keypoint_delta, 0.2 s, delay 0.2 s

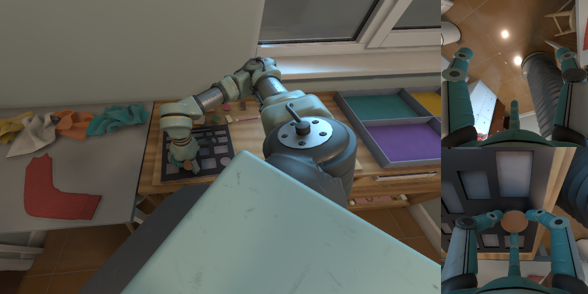R -113 559 311, 0 100 0, -37 0 -93, 45, tips 0 -31 146, 27 15 147, -27 15 147. L -628 256 -236, 1 100 0, -13 0 99, 142, tips 0 82 147, 71 -41 147, -71 -41 147. Base. Head -53 55. Camera 598, 0 82 57, 100 0 0

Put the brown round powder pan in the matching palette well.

R500501500505499513495499488t500495500i508505500m492505500 L500500500 B500500500
